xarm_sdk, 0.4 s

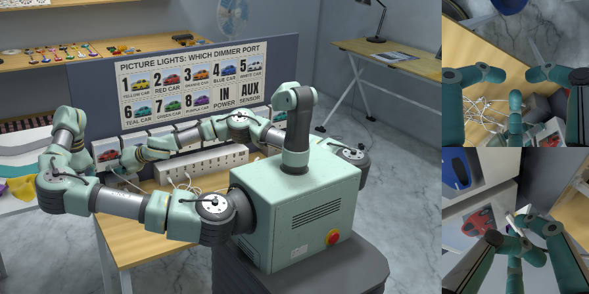R 681 256 127, 71 45 -54, -70 42 -58, 20, tips 0 28 102, 7 3 146, -16 7 151. L 524 408 169, 0 0 -100, 50 87 0, 28, tips 0 22 132, 19 -11 132, -19 -11 133. Base. Camera -667 623 924, 76 -45 -47, -51 -86 0
right.set_servo_cartesian([681.3, 256.2, 127.3, -133.0, 38.0, -87.7])
right.set_gripper_position(117)
right.move_thumb(0.0, 28.5, 101.8)
right.move_index(6.9, 2.9, 146.0)
right.move_middle(-15.8, 7.4, 151.1)
left.set_servo_cartesian([523.8, 407.9, 168.7, 179.8, 0.0, 150.0])
left.set_gripper_position(168)
left.move_thumb(0.0, 22.3, 132.3)
left.move_index(18.7, -10.9, 132.5)
left.move_middle(-19.2, -11.0, 132.8)
base.move(0.0, 0.0, 0.0)

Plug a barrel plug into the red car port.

right.set_servo_cartesian([685.9, 255.2, 127.7, -133.0, 38.0, -87.8])
right.set_gripper_position(29)
right.move_index(-1.8, 1.8, 142.0)
right.move_middle(-6.6, 4.5, 147.8)
left.set_servo_cartesian([524.2, 407.9, 168.3, 179.9, 0.0, 150.0])
left.set_gripper_position(169)
left.move_thumb(0.0, 22.2, 133.1)
left.move_index(19.5, -10.7, 132.3)
left.move_middle(-18.9, -10.8, 132.5)
base.move(0.2, 0.0, 0.0)
